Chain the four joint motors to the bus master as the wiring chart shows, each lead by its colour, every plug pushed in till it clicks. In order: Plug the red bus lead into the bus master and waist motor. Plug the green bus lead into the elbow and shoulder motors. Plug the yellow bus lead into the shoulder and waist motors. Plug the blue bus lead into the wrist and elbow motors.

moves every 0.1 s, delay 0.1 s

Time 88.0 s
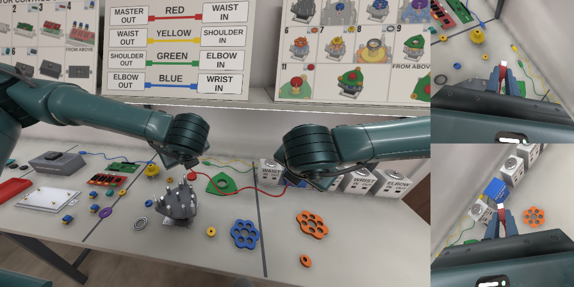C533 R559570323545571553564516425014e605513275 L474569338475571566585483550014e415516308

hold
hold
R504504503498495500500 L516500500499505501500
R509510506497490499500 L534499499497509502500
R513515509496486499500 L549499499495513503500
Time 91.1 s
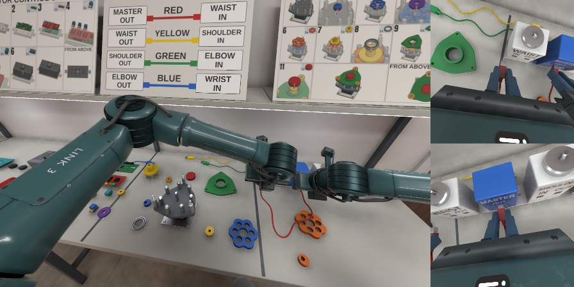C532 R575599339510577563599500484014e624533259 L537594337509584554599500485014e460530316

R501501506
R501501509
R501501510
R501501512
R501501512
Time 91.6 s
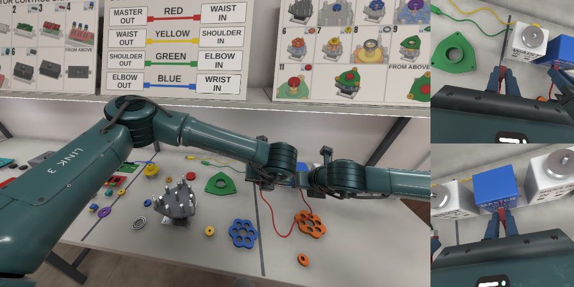C532 R575599341510577563599500484014e624533260 L537594337509584554599500485014e460530317

hold
hold
hold
R500501504
R500501501501500500510
R500500501501500500508
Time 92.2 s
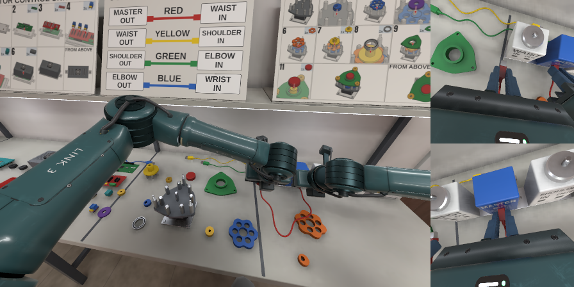C532 R575599341510577563599500484014e624533260 L537594337509584554599500485014e460530316

hold
hold
R499499499
R499493498e500493498
R501485495 L501499500
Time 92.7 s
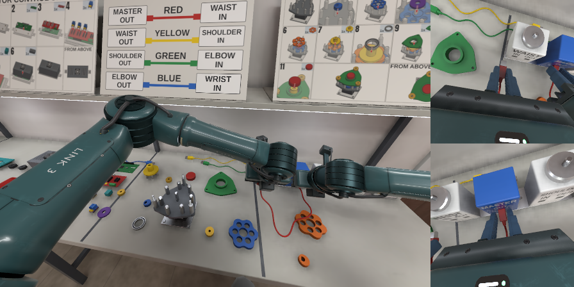C533 R575599340510577563599500484022e624533260 L537594337508584554599500485014e460530316

R506479490500502500500 L506497501
R512477485499505500500 L511496501499501500500
R516481481499507500500 L513502501
R518486479499507500500 L512510502
R516492481499506500500 L510516502
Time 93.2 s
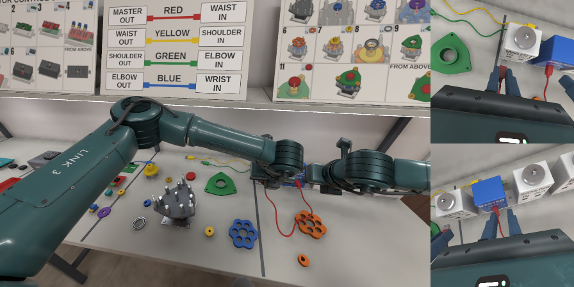C533 R580589333515577562597500477022e627530253 L541594338509584553599500484014e463531315

R513495485499505500500 L508516501
R507497491 L504511501500500500500
R503499497
hold
hold
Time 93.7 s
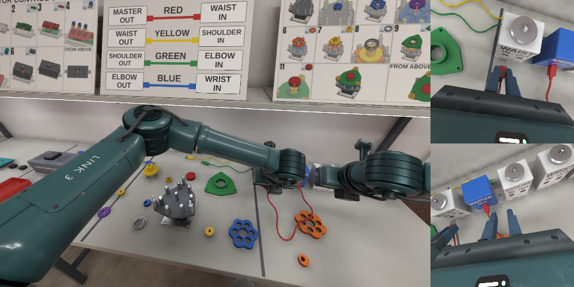C533 R584587328518578560596500471022e630531245 L544599338509584553599500484014e467535315

R500500500
L500500501501500500500
L500500504503500500500
L501500507505500500500
L501501507507500499500
L501501507507500499500
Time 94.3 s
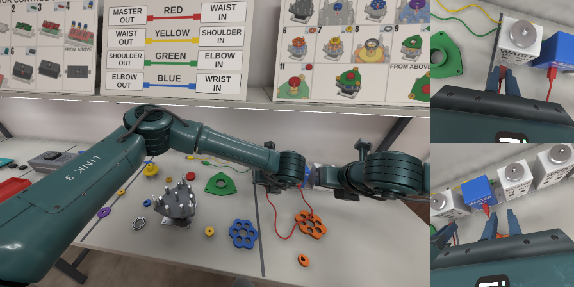C533 R584587328518578560596500471022e630531246 L544599340509581557599501484014e467534315

L501501507506500499500
L502501507504500499500
L502501508
L501500510e502497499
L502500513e503498499
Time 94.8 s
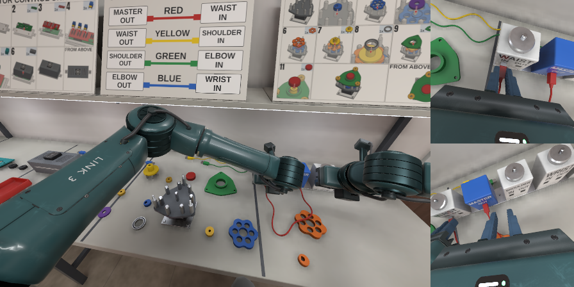C532 R584587328518578560596500471022e630531246 L545600344510577563599500484014e468535315

L502500513
hold
hold
L500500504
L500500501501500499510
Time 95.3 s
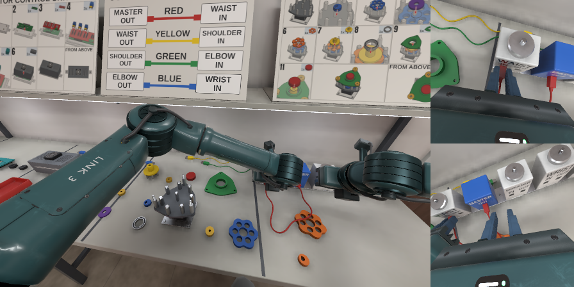C532 R584587328518578560596500471022e630531246 L545600345509577563599501484014e469534315

L500500501501500500508
hold
hold
L500499499
L499492498
